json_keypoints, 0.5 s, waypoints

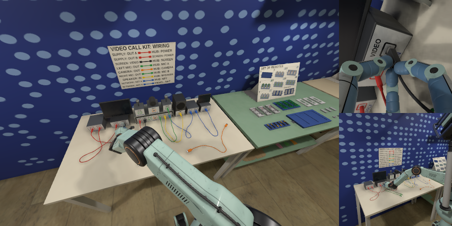R 679 400 39, 91 1 -41, -41 9 -91, 5, tips 0 -13 146, 2 5 141, -12 1 143. Base. Head -14 44. Camera 52 191 731, 70 -17 -69, -24 -97 0
{"arm": {"points": [569.8, 398.9, 88.0, 684.4, 399.0, 50.3, 674.3, 401.3, 27.8], "thumb": [0.0, -13.2, 146.3], "index": [2.5, 5.3, 140.8], "middle": [-12.2, 0.9, 142.8]}, "base": [0.0, 0.0, 0.000], "head": [-0.244, 0.767]}

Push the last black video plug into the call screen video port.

{"arm": {"points": [568.9, 388.6, 87.7, 682.4, 396.5, 48.3, 674.2, 397.7, 30.0], "thumb": [0.0, -12.6, 146.4], "index": [-5.6, 1.2, 135.7], "middle": [2.1, 1.2, 136.7]}}
